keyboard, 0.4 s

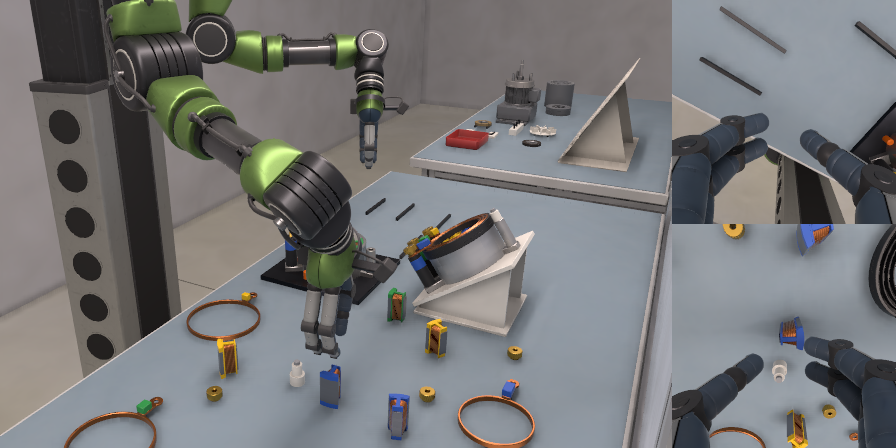R -3 463 731, 1 100 1, -36 1 -93, 33, tips 0 -26 146, 12 25 147, -12 25 147. L 73 414 1380, 0 100 0, -2 0 -100, 26, tips 0 22 146, 12 -21 147, -12 -21 147. Base. Camera 1365, 0 38 92, 100 0 0

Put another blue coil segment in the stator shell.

R> f2 s2 x1 L> x1
